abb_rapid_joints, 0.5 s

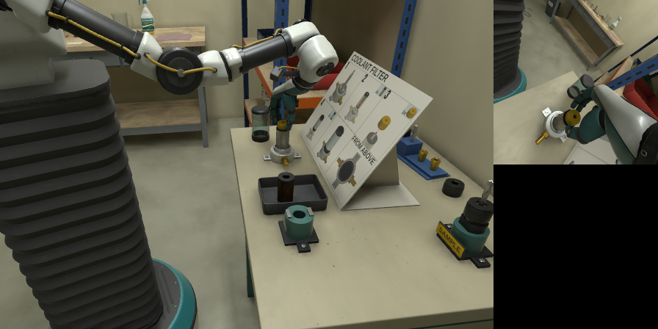R joints 50 10 53 45 -107 -89, 561 -227 116, 0 0 -100, -6 100 0, 35, tips 15 22 125, 24 72 125, 6 72 126, -10 41 66, -22 39 60. Torso joints 461. Base. Camera 109 -951 491, 36 78 -52, 90 -43 -2
MoveAbsJ [50.0,10.5,53.5,45.2,-107.0,-89.3], vmax, fine, tool0;
g_MoveTo 35.1;
Set_thumb [15.1,21.9,124.5];
Set_index [23.8,72.1,125.2];
Set_middle [6.5,71.8,125.8];
Set_ring [-9.6,40.8,65.7];
Set_little [-21.6,39.1,59.9];
Set_torso [460.6];
Set_base [0.0,0.0,0.0];

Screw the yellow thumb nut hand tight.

MoveAbsJ [35.6,12.1,78.2,43.2,-94.7,-55.1], vmax, fine, tool0;
g_MoveTo 9.3;
Set_thumb [18.4,56.5,113.3];
Set_index [21.5,53.5,120.9];
Set_middle [5.7,51.7,119.3];
Set_ring [-9.6,40.8,62.7];
Set_little [-20.6,39.1,56.9];
